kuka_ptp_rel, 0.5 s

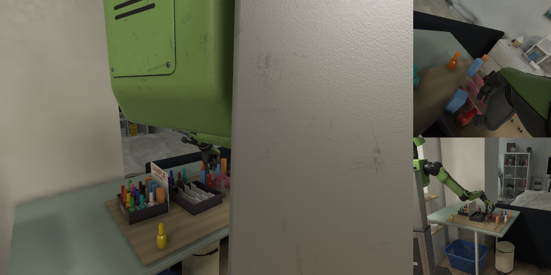R joints 14 39 65 -72 75, 453 -581 934, -1 -3 -100, 11 -99 2, 29, tips 15 25 124, 24 69 125, 6 69 125, -10 40 66. Torso joints 886. Base. Camera -127 218 1310, 59 -78 -22, -80 -60 0

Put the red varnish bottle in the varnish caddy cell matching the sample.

PTP_REL {A1 1.03, A2 -1.21, A3 -5.09, A4 4.65, A5 -0.63}
GRIP(18.8)
SET_thumb({thumb_x -0.2, thumb_y 4.3, thumb_z 0.3})
SET_index({index_x 0.0, index_y -6.7, index_z 0.4})
SET_middle({middle_x 0.7, middle_y -6.4, middle_z 0.3})
SET_ring({ring_x 0.0, ring_y 0.0, ring_z 1.8})
